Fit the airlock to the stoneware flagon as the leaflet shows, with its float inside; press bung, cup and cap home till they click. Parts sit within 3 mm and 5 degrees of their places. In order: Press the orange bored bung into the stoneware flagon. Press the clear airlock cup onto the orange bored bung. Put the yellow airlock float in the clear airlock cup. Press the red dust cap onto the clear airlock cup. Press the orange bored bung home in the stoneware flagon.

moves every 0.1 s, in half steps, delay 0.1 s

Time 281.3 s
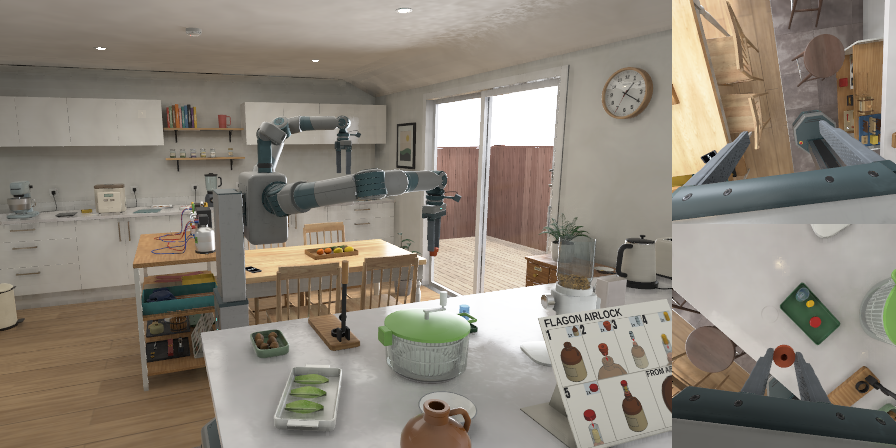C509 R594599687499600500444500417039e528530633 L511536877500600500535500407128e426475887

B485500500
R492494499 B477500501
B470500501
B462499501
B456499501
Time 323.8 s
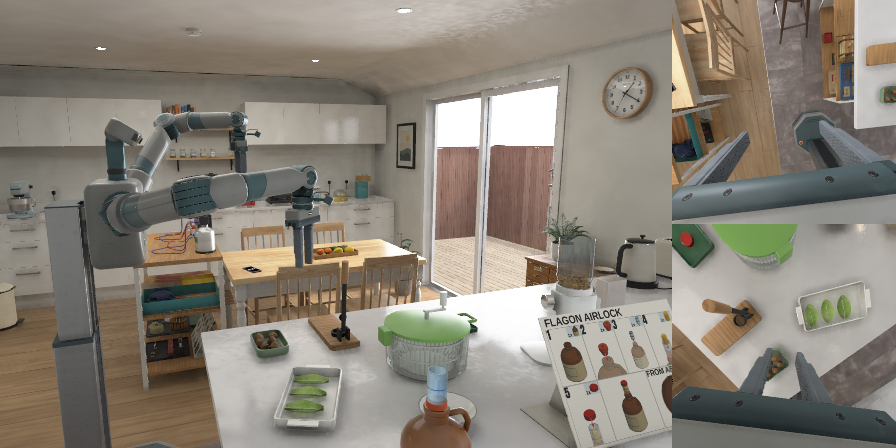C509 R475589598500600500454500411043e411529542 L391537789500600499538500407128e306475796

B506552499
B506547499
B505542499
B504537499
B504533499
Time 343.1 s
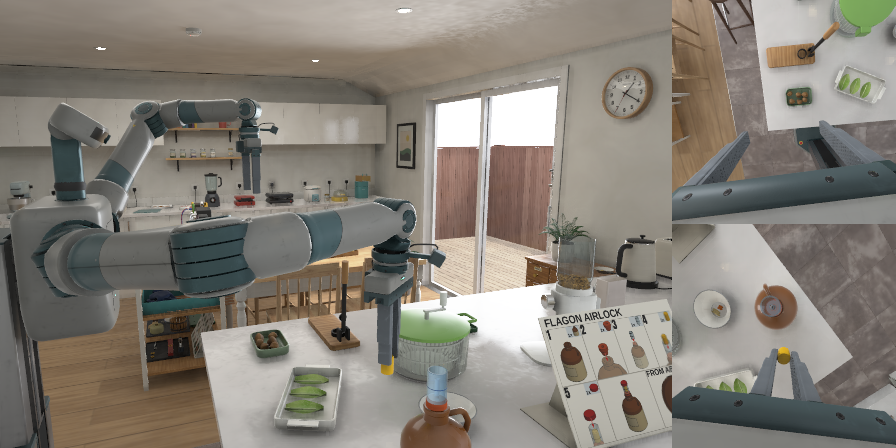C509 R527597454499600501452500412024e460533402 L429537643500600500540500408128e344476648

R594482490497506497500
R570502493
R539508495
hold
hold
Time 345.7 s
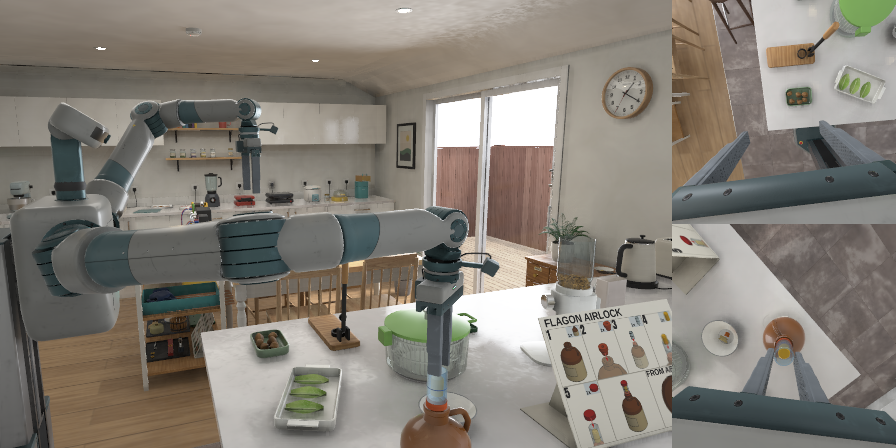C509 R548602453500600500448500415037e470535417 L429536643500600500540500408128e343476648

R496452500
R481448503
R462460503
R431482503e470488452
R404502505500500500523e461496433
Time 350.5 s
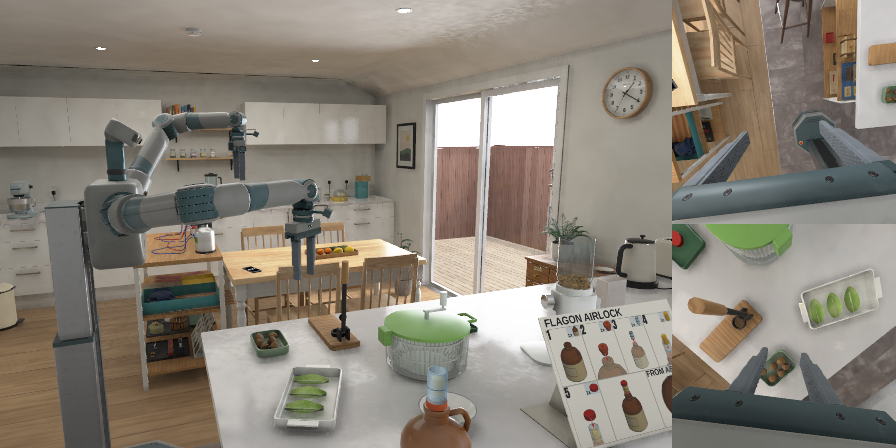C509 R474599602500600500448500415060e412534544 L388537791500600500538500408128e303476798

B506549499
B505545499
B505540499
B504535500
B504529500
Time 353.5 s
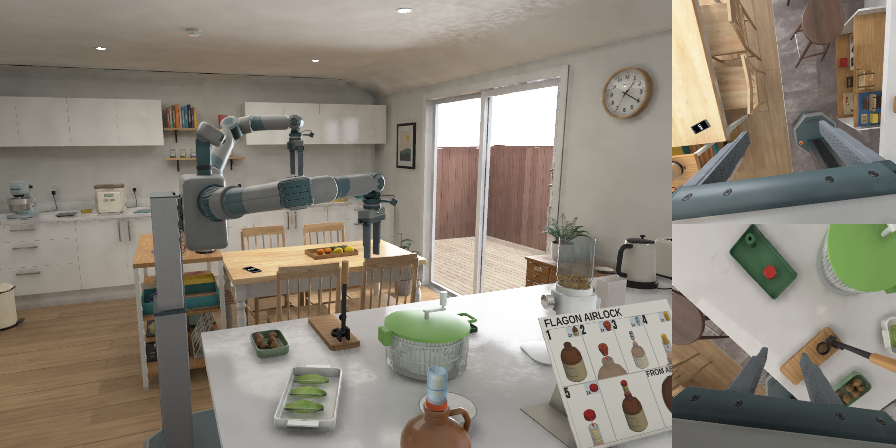C509 R536600666500600500446500416060e472534609 L453536857500600500537500407128e367476865

B555500500
B552500499
B550500499
B548500499
B545500499
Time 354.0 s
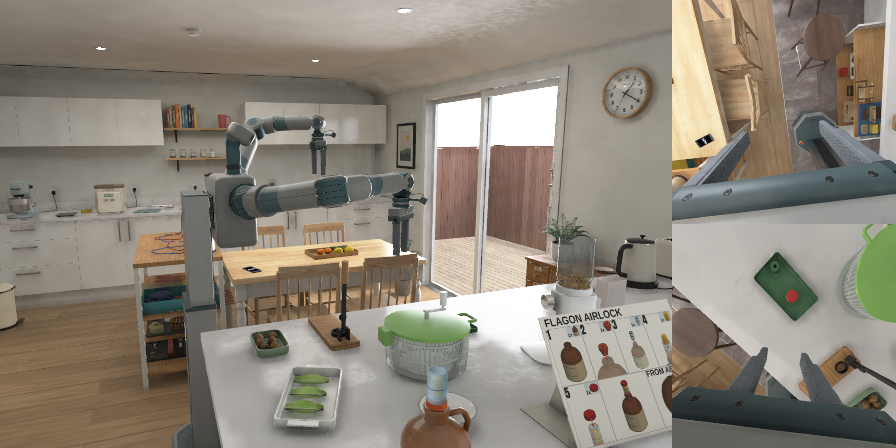C509 R563600676499600500446500416060e499534620 L480537867499600500537500407128e395476875

B542500499
B538500499
B534500499
B529500500
B525500500
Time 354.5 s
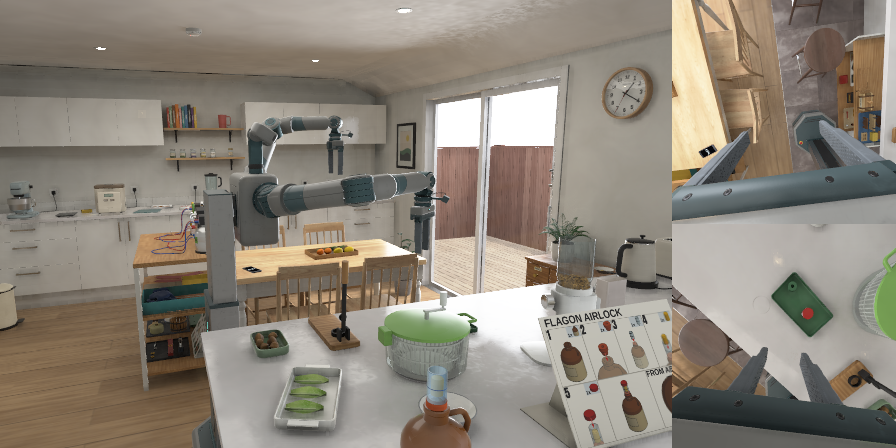C509 R584600684499600500446500416060e519534627 L502537875499600500536500407128e416476883

B521500500
B516500500
B510500500
B505500500
hold
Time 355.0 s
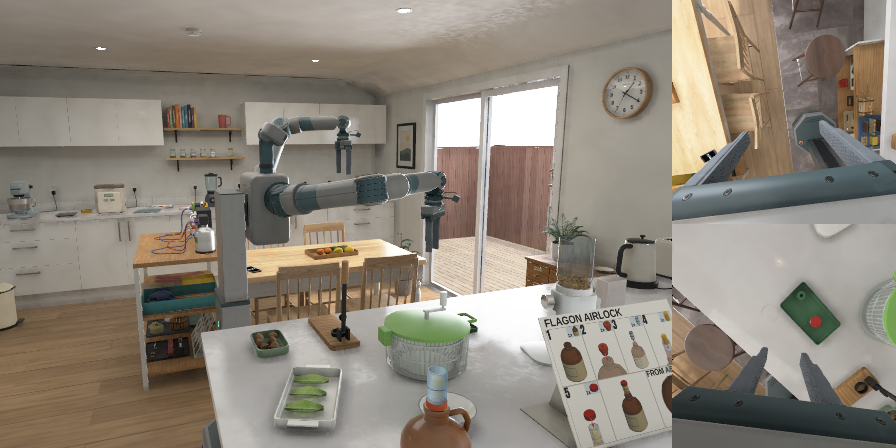C509 R594600687499600500446500416060e529534631 L511537879499600500537500407128e426476887

hold
hold
hold
hold
hold
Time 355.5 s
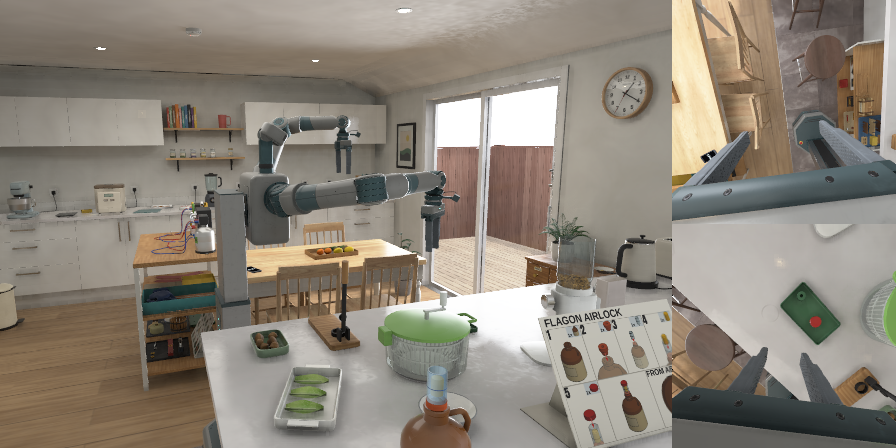C509 R593599687500600500446500416060e529534631 L511536879500600500537500407128e426476887

hold
hold
R493522480
R491552458
R489582435500498500500
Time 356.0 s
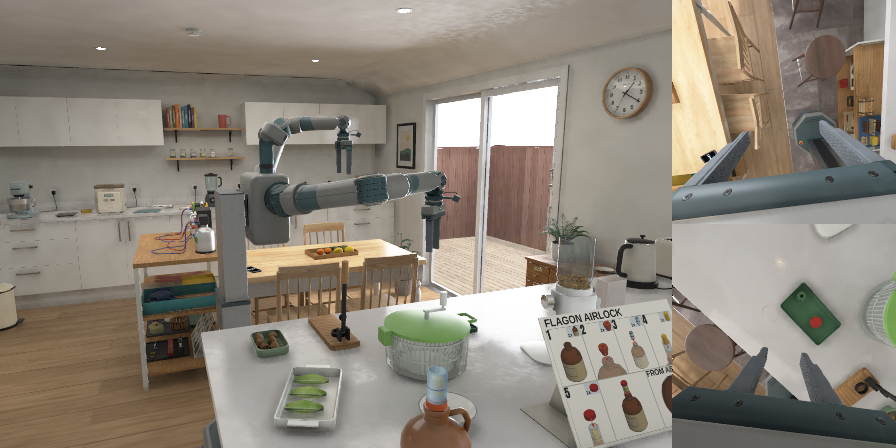C509 R593600687500600500446500416060e529535631 L511536879500600500537500407128e426476887

R489596425
R488604420500496500500
R486608421
R487610424501496498500e472534472
R487612428499496497500
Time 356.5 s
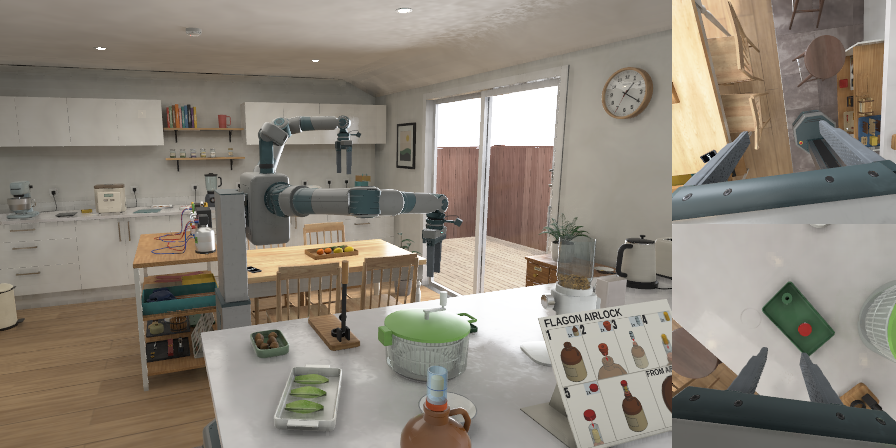C509 R591622671499600500447500415060e522544622 L511536878500600500537500407128e426476887

R490612432
R490610438
R490598453501498498500
R491580469
R493548484
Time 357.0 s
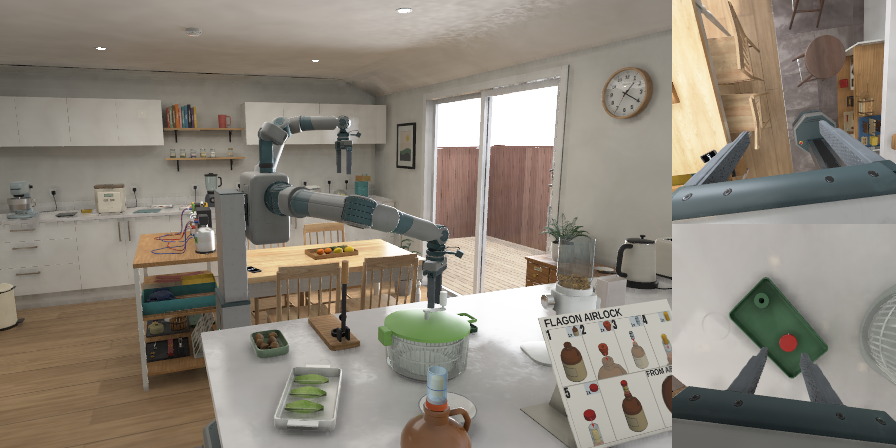C509 R590647656499600500449500414060e518551619 L511536879500600500537500407128e426475887

hold
hold
hold
hold
hold
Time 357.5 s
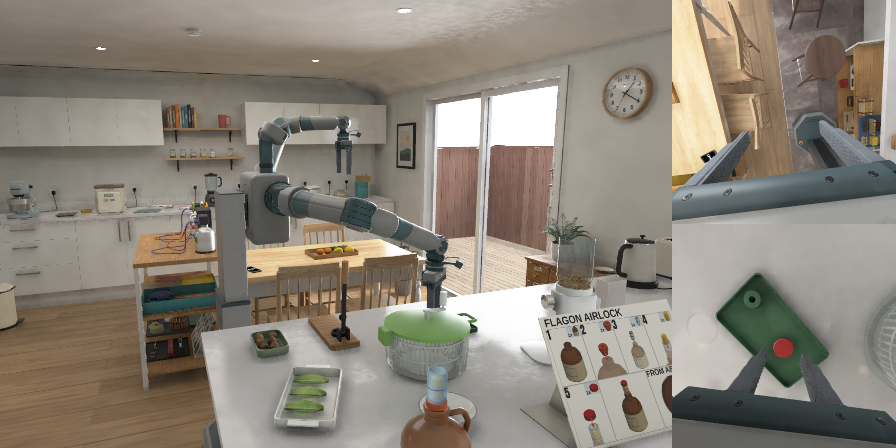C509 R589654654500600500450500414060e518553618 L511536879500600500537500407128e426475887

hold
R499496502
hold
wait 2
R497514501
R497532501
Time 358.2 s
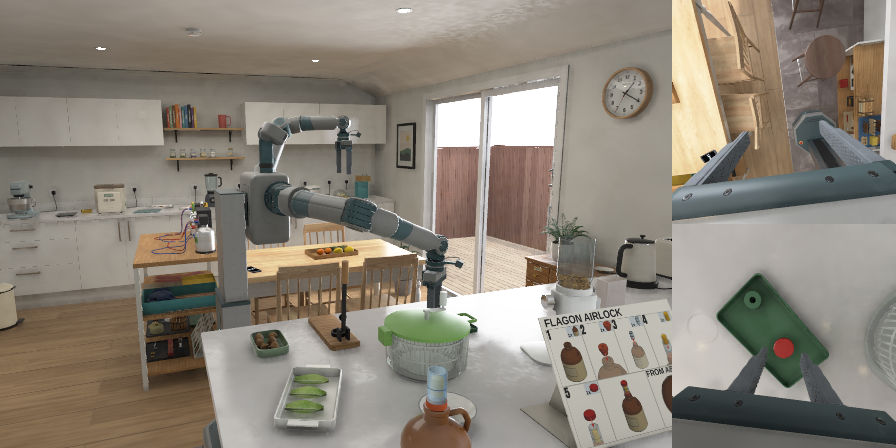C509 R589654654500600500450500414060e518553619 L511536879500600500537500407128e426475887

R498548499
R500550500e526510521
R497546501e522508519
R499532502e518508515
R497518501
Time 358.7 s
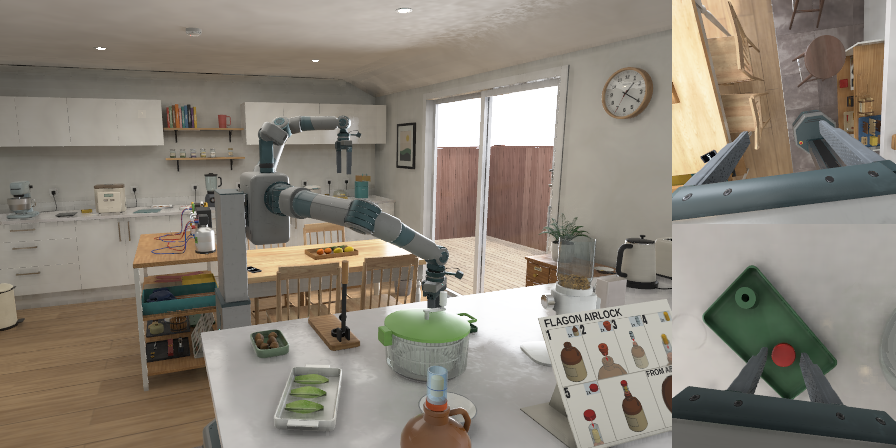C509 R590664654500600500450500414060e522555621 L512536879500600500537500407128e426475887

hold
hold
hold
R497498501498500499477
hold
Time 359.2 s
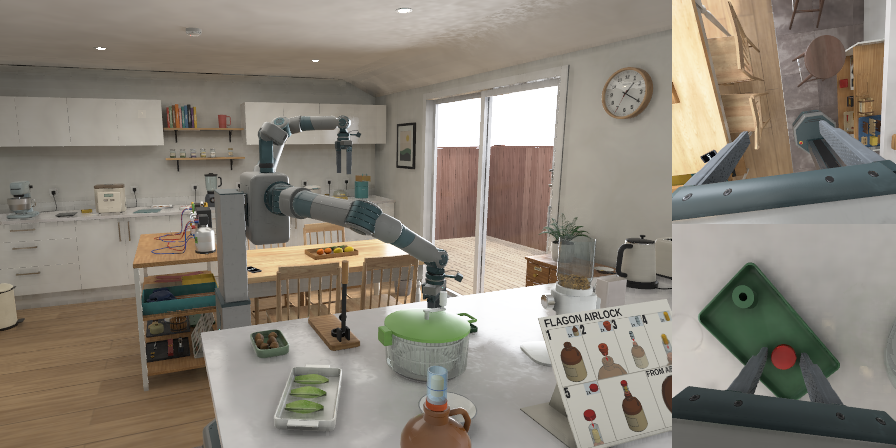C509 R590666654500600500450500414059e522556622 L511536878500600500537500407128e426475887

hold
R497496501500500500500
R497482501
R497456501
R500426506500500500490
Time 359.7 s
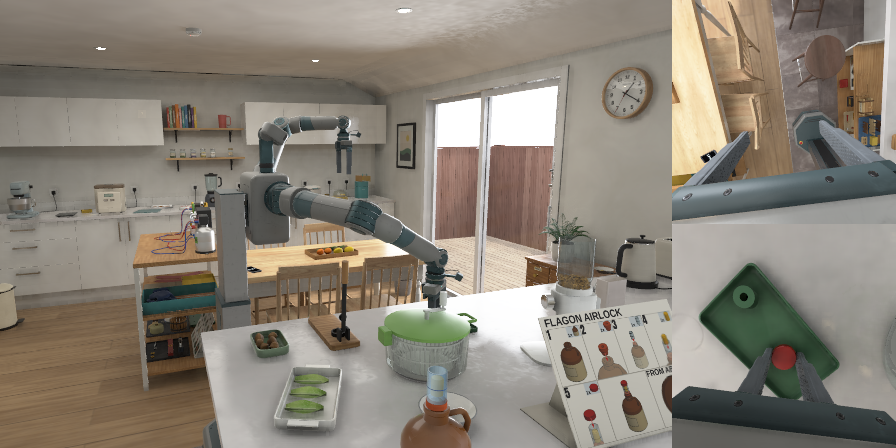C509 R590665654500600500450500414044e522556622 L511536879500600500537500407128e426475887

R500402517
R504388529
R506380541499502502500
R509378553
R512378558e519462518
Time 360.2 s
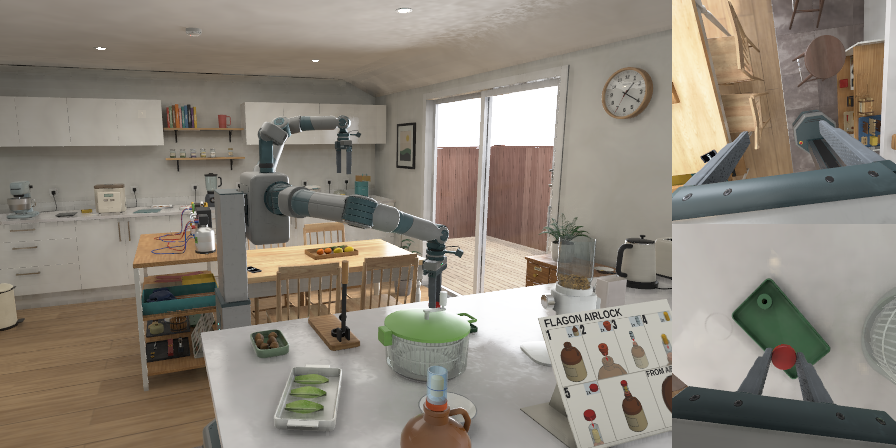C509 R591642659500600500449500414044e519551619 L511536879500600500537500407128e426475887

R510380562500502500500e522460521
R510378562e526458527
R509378566e530458533
R508378568
R510380568499502502500
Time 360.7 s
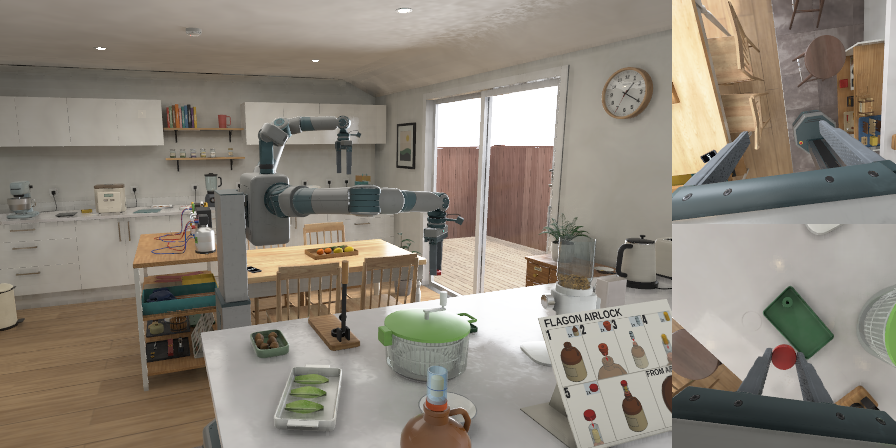C509 R594615673501600500448500415044e523542623 L511536879500600500537500407128e426476887

R510382568
R508392561
R508408552
R503436536
R502464518
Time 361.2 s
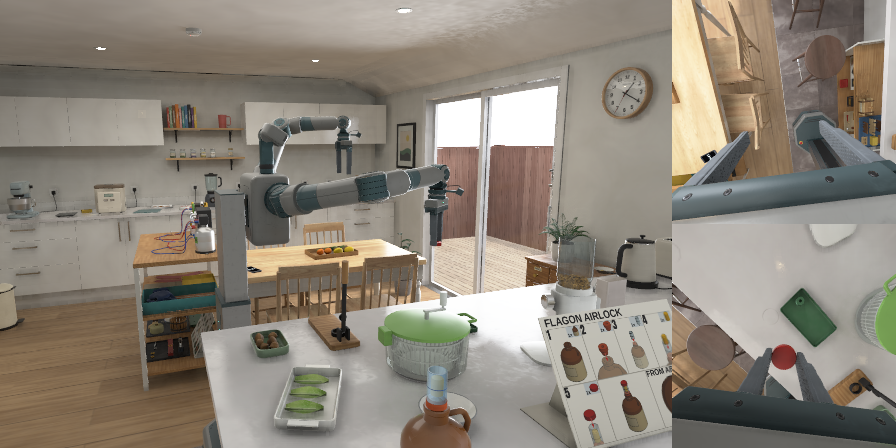C509 R596592687500600500447500415044e530533632 L511537879500600500537500407128e426476887

R498486506
hold
hold
hold
hold
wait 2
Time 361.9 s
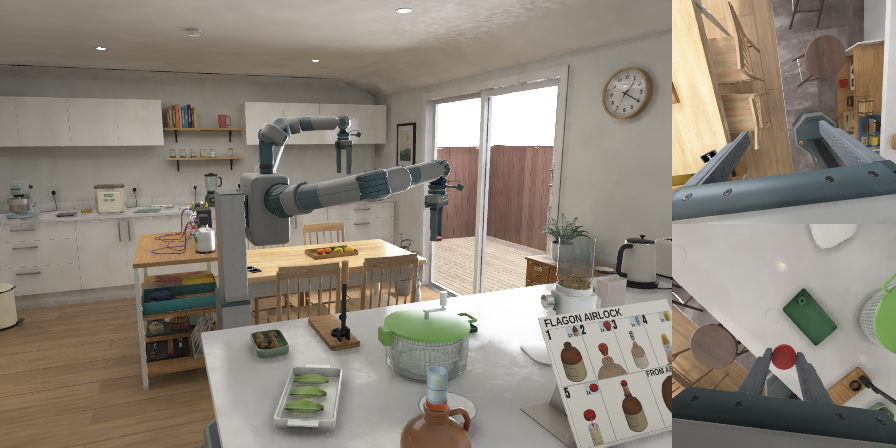C509 R597589688500600500447500415044e531531634 L511536879500600500537500407128e426476887

R496500500
hold
hold
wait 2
B496500500
B489500500
